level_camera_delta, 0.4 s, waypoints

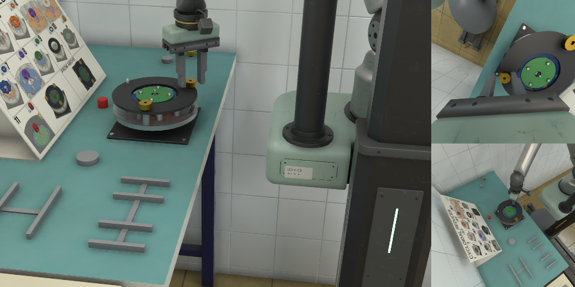R -46 523 1213, 0 100 -1, -90 0 -45, 34. Camera 614, 0 49 87, 100 -1 0

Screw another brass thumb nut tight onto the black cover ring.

R500500499500470500466
